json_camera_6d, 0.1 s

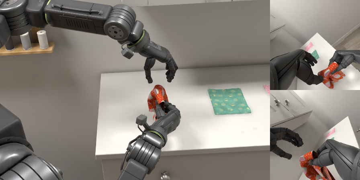R 76 34 1036, -22 -57 79, 97 -17 15, 0, tips 11 30 106, 14 42 105, 3 42 107, -11 38 102, -23 40 92. L 69 -32 1019, 5 80 59, -99 11 -7, 40, tips 12 -13 105, 18 -65 105, 3 -66 105, -10 -66 102, -23 -68 91. Camera 1606, -4 -81 -59
{"right": {"position": [0.076, 0.034, 1.036], "rotation": [-0.044, -0.805, -0.592, 0.974, -0.166, 0.154], "gripper": 0.000, "thumb": [0.011, 0.030, 0.106], "index": [0.014, 0.042, 0.105], "middle": [0.003, 0.042, 0.107], "ring": [-0.011, 0.038, 0.102], "little": [-0.023, 0.040, 0.092]}, "left": {"position": [0.069, -0.032, 1.019], "rotation": [0.119, 0.586, -0.802, -0.992, 0.110, -0.067], "gripper": 0.040, "thumb": [0.012, -0.013, 0.105], "index": [0.018, -0.065, 0.105], "middle": [0.003, -0.066, 0.105], "ring": [-0.010, -0.066, 0.102], "little": [-0.023, -0.068, 0.091]}}

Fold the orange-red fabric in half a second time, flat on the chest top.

{"right": {"position": [0.076, 0.034, 1.036], "rotation": [-0.044, -0.805, -0.592, 0.974, -0.166, 0.154], "gripper": 0.000, "thumb": [0.015, 0.053, 0.098], "index": [0.016, 0.030, 0.101], "middle": [0.004, 0.035, 0.103], "ring": [-0.011, 0.038, 0.102], "little": [-0.023, 0.040, 0.092]}, "left": {"position": [0.068, -0.037, 1.021], "rotation": [0.182, 0.572, -0.800, -0.979, 0.179, -0.095], "gripper": 0.040, "thumb": [0.012, -0.013, 0.105], "index": [0.018, -0.065, 0.105], "middle": [0.003, -0.066, 0.105], "ring": [-0.010, -0.066, 0.102], "little": [-0.023, -0.068, 0.091]}}
